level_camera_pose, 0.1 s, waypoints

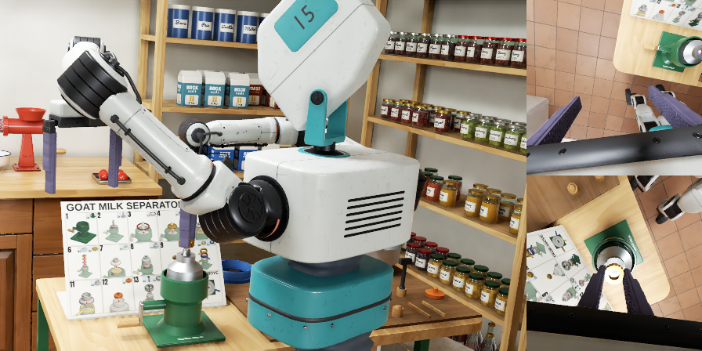R -142 495 1612, 0 100 0, -18 0 -98, 33. L -336 322 1371, 0 100 0, 73 0 69, 128. Base. Camera 1530, 2 20 98, 100 -8 0
R465624653500600500482500402033 L416580593500600500573500569128 B500500500

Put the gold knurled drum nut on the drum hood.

R465627653500600500481500402000 L416581593 B499500500
